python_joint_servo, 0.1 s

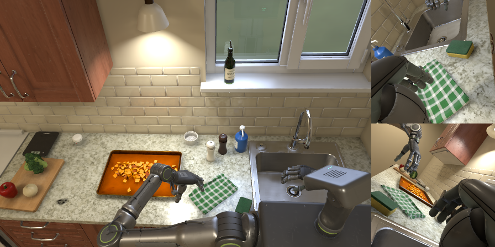R joints 14 6 107 76 -83 -57, 530 -54 1020, 11 60 -79, 15 78 61, 65, tips 18 14 148, 25 97 150, 5 97 149, -15 98 145, -33 101 130. L joints -4 73 121 93 -64 -31, 425 442 1064, -4 -1 -100, -55 83 1, 114, tips 18 12 147, 26 -123 149, 4 -123 149, -15 -124 145, -33 -122 123. Torso joints 875. Camera -383 311 2292, 73 11 -68, 9 -99 -7
right.servo_j([0.240, 0.108, 1.867, 1.324, -1.454, -0.988])
right.gripper.move(0.065)
right.move_thumb(0.018, 0.014, 0.148)
right.move_index(0.025, 0.097, 0.150)
right.move_middle(0.005, 0.097, 0.149)
right.move_ring(-0.015, 0.098, 0.145)
right.move_little(-0.033, 0.101, 0.130)
left.servo_j([-0.078, 1.267, 2.113, 1.619, -1.123, -0.541])
left.gripper.move(0.114)
left.move_thumb(0.018, 0.012, 0.147)
left.move_index(0.026, -0.123, 0.149)
left.move_middle(0.004, -0.123, 0.149)
left.move_ring(-0.015, -0.124, 0.145)
left.move_little(-0.033, -0.122, 0.123)
torso.move(0.875)

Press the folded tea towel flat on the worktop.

right.servo_j([0.241, 0.163, 1.966, 1.367, -1.460, -0.885])
right.gripper.move(0.080)
right.move_thumb(0.018, 0.007, 0.148)
right.move_index(0.025, 0.105, 0.149)
right.move_middle(0.005, 0.105, 0.149)
right.move_ring(-0.015, 0.106, 0.145)
right.move_little(-0.033, 0.107, 0.129)
left.servo_j([-0.145, 1.451, 1.980, 1.913, -1.077, -0.767])
left.move_index(0.025, -0.123, 0.149)
